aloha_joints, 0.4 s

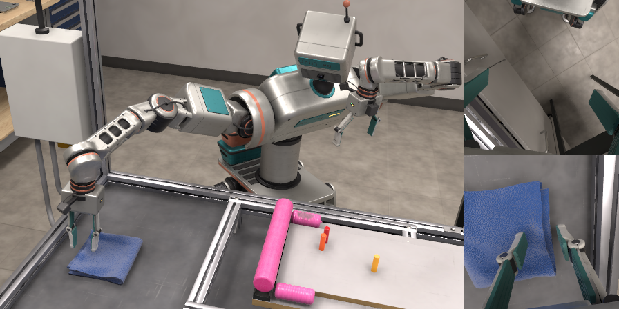R joints 32 112 -25 40 -88 103 -47, 386 -942 839, -1 -9 -100, -64 -77 7, 47. L joints 155 9 -78 103 -94 120 -121, 437 -16 947, -12 0 -99, 0 100 0, 144. Torso joints 66. Camera 1588 -1242 1831, -72 47 -51, 52 85 4
[2.703, 0.154, -1.356, 1.794, -1.642, 2.103, -2.108, 1.00, 0.564, 1.955, -0.444, 0.699, -1.535, 1.791, -0.813, 0.33, 0.066]

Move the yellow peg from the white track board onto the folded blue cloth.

[2.703, 0.155, -1.356, 1.795, -1.643, 2.102, -2.108, 1.00, 0.569, 2.035, -0.429, 0.745, -1.525, 1.822, -0.779, 0.33, 0.066]
